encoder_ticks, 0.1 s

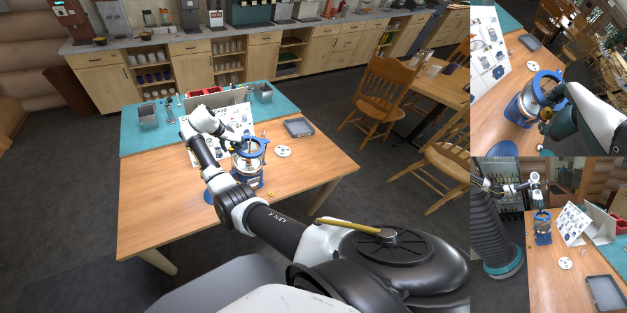R joints 43 -10 59 -45 -104 89, 566 -250 286, 0 1 -100, -5 -100 -1, 35, tips 15 21 124, 24 72 125, 6 71 125, -10 40 66, -22 39 59. Torso joints 458. Base. Head -25 48. Camera 64 -36 839, 61 -28 -74, -42 -91 0
2539,1938,2715,1537,865,3062,35,15,21,124,24,72,125,6,71,125,-10,40,66,-22,39,59,458,0,0,2048,1765,2594

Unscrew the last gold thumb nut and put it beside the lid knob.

2607,1945,2592,1569,798,3242,35,15,21,124,24,72,125,6,72,125,-10,40,66,-21,39,59,458,0,0,2048,1766,2595
